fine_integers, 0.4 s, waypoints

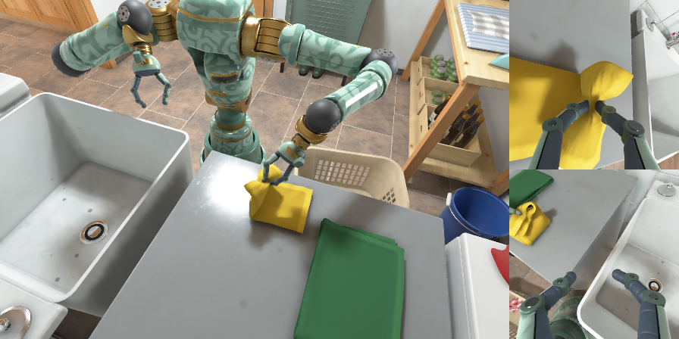R 361 -6 1031, 55 39 -74, 57 -82 -1, 34, tips 0 -23 96, 0 22 97. L 403 278 937, 58 -42 -69, 4 -84 54, 2, tips 0 6 98, 0 -8 97. Camera 744 366 1405, -59 -21 -78, -35 94 2
36107,-644,103064,-26152,-8219,-10028,3404,0,-2260,9625,0,2234,9674,40320,27797,93652,24717,2825,7819,233,0,563,9767,0,-760,9731

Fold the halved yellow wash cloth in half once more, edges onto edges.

36108,-729,103123,-26154,-8217,-10033,3427,0,-2359,9630,0,2282,9692,40339,31478,91000,21843,3823,7515,14,0,-937,9000,0,1226,8684
